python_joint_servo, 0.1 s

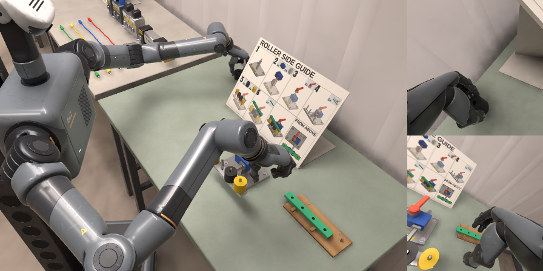R joints 54 59 -42 110 56 -74 41, 638 -151 191, 3 2 -100, 96 28 3, 58, tips 16 9 123, 27 84 125, 6 84 125, -13 41 67. L joints 26 56 -9 72 48 -62 14, 647 556 44, 0 0 -100, -97 -25 0, 30, tips 17 -23 123, 26 -70 124, 6 -69 124, -13 -40 64. Torso joints 606. Base. Camera 444 -720 892, 2 72 -70, 100 -4 0
right.servo_j([0.945, 1.027, -0.737, 1.928, 0.984, -1.289, 0.719])
right.gripper.move(0.058)
right.move_thumb(0.016, 0.009, 0.123)
right.move_index(0.027, 0.084, 0.125)
right.move_middle(0.006, 0.084, 0.125)
right.move_ring(-0.013, 0.041, 0.067)
left.servo_j([0.455, 0.977, -0.159, 1.264, 0.833, -1.076, 0.246])
left.gripper.move(0.030)
left.move_thumb(0.017, -0.023, 0.123)
left.move_index(0.026, -0.070, 0.124)
left.move_middle(0.006, -0.069, 0.124)
left.move_ring(-0.013, -0.040, 0.064)
torso.move(0.606)
base.move(0.000, 0.000, 0.000)

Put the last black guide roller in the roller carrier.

right.move_index(0.027, 0.083, 0.125)
right.move_middle(0.006, 0.083, 0.125)
right.move_ring(-0.013, 0.041, 0.066)
left.servo_j([0.463, 0.990, -0.150, 1.282, 0.840, -1.104, 0.250])
left.gripper.move(0.015)
left.move_thumb(0.018, -0.035, 0.120)
left.move_index(0.025, -0.064, 0.123)
left.move_middle(0.006, -0.063, 0.122)
left.move_ring(-0.013, -0.040, 0.061)
